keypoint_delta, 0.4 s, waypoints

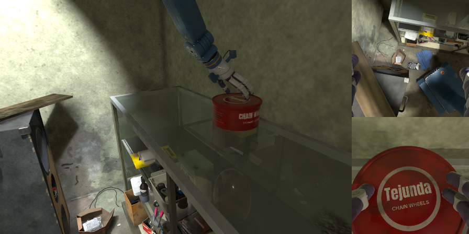R 213 208 761, 61 75 24, 46 -8 -89, 91, tips 0 -57 146, 12 53 146, -12 50 147. L -577 -211 903, 34 91 24, 56 0 -83, 126, tips 0 75 145, 12 -74 147, -12 -74 147. Camera 600, -2 36 93, 100 5 0

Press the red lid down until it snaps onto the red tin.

R474441483495500498491508506t500503500i500500500m500503499 L499495498501501501501499501
